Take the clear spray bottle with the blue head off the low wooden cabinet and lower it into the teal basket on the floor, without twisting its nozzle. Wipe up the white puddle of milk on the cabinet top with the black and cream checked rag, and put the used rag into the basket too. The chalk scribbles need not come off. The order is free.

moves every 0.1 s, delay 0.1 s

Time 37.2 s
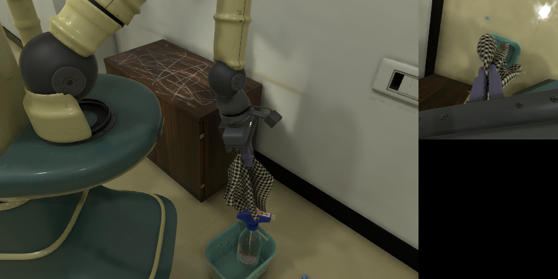C539 R521635383527596495464505407005e507503403

R490539469502518499500
R487539480504518498500e533550490
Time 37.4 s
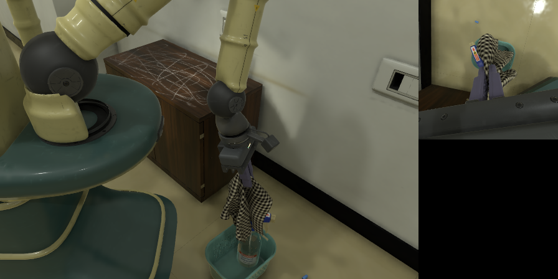C539 R519644375526596493452507412005e515513400

R487537492507517498500e528547488
R487535501509517498500e524545485
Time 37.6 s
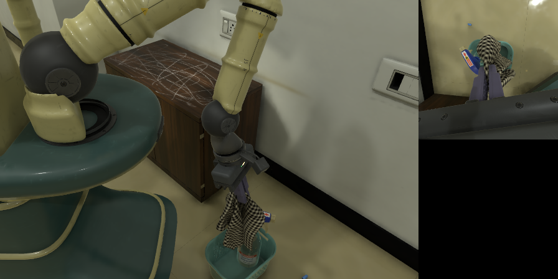C539 R517650373527596493444510418005e518518399

R488536508511515498500e521546484
R490538512511513498500
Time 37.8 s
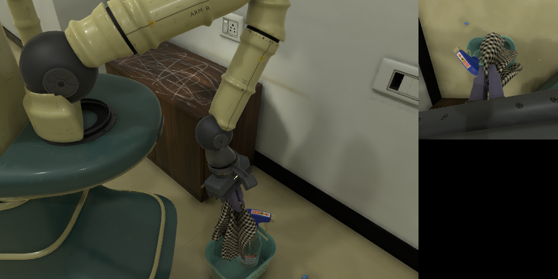C539 R514658374527596497434516426005e524528396

R493537511508509499500
R496533507505505500500
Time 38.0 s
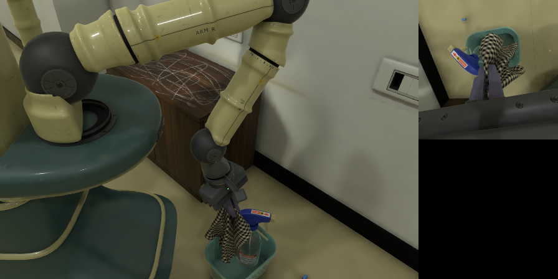C539 R512666377528596502428522434005e527538393

R498520503503502500500
R499506501
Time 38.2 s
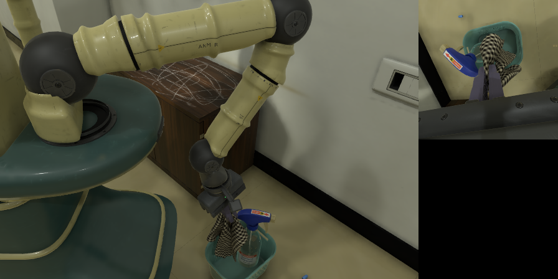C539 R512673378528596504426524437005e529547391

hold
hold
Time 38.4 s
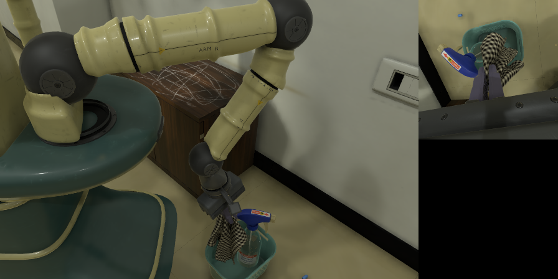C539 R511673378529596504426525437005e530549391

hold
hold
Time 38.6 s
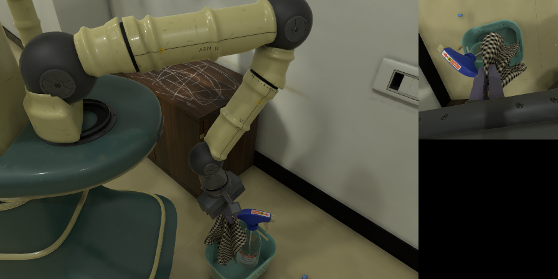C539 R511673378529596504426525437005e530549391

hold
hold
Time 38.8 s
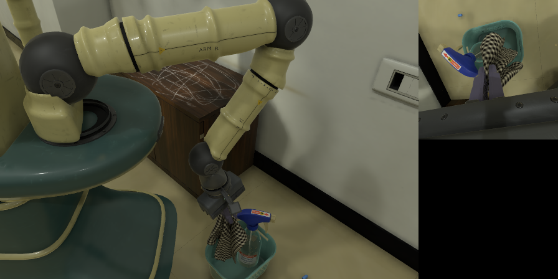C539 R511673378529596504427525437005e530549390

hold
hold
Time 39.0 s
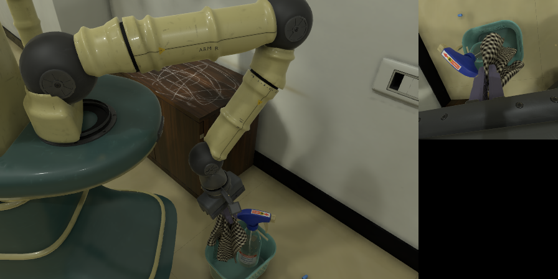C539 R511673378529596504427525437005e530549390

hold
hold
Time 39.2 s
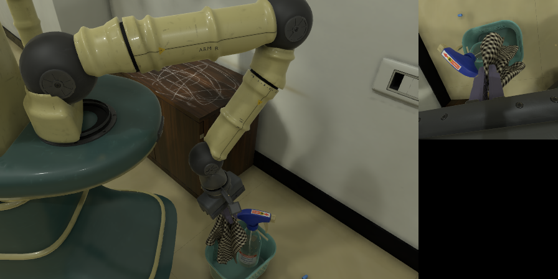C539 R511673378529596504427525437005e530549390

hold
hold
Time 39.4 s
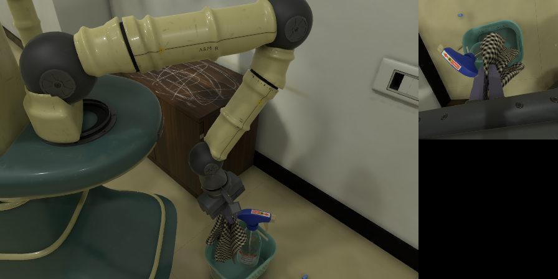C539 R511673378529596504427525437005e530549390

hold
hold
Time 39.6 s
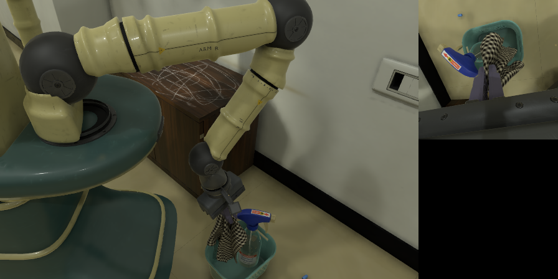C539 R511673378529596504427525437005e530549390

hold
hold
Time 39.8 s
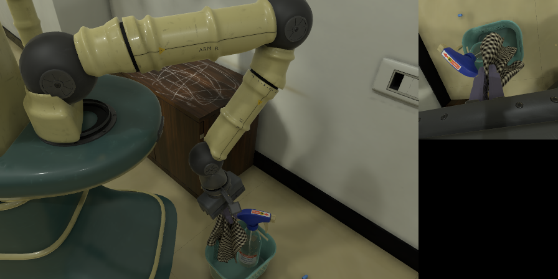C539 R511673378529596504427525437005e530549390

hold
hold
